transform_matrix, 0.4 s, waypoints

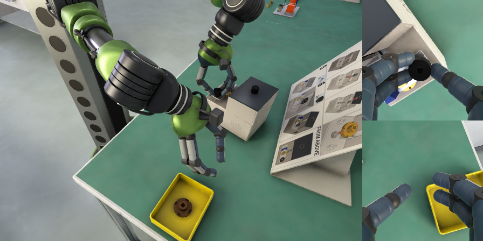R 487 -462 131, 52 -31 -80, -48 -88 3, 24, tips 0 -21 145, 12 20 146, -12 20 146. L 461 -205 115, 17 -10 -98, -94 -32 -13, 17, tips 0 16 144, 12 -18 147, -12 -18 147. Base. Camera 479 -709 522, -16 65 -74, 97 24 0
right matrix: 0.710 -0.480 0.516 0.487 -0.370 -0.877 -0.306 -0.462 0.599 0.026 -0.800 0.131; gripper: 0.024; thumb: 0.000 -0.021 0.145; index: 0.012 0.020 0.146; middle: -0.012 0.020 0.146
left matrix: 0.303 -0.937 0.175 0.461 -0.941 -0.323 -0.102 -0.205 0.152 -0.134 -0.979 0.115; gripper: 0.017; thumb: 0.000 0.016 0.144; index: 0.012 -0.018 0.147; middle: -0.012 -0.018 0.147
base: 0.000 0.000 0.000

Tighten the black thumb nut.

right middle: -0.012 0.019 0.146
left matrix: -0.607 -0.777 0.169 0.462 -0.794 0.601 -0.092 -0.202 -0.030 -0.190 -0.981 0.114; gripper: 0.002; thumb: 0.000 0.010 0.143; index: 0.012 -0.009 0.144; middle: -0.012 -0.012 0.145
